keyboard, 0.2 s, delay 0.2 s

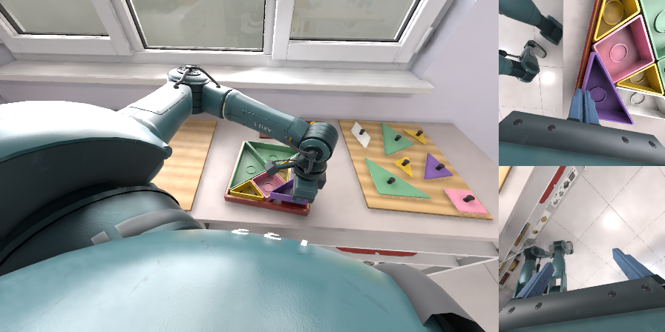R 461 216 -126, 0 100 0, 77 0 -64, 110. L 133 446 260, 0 100 0, 21 0 98, 2. Base. Head 40 50. Camera 526, 0 77 64, 100 0 0

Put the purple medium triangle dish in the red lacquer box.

L> f4 x2
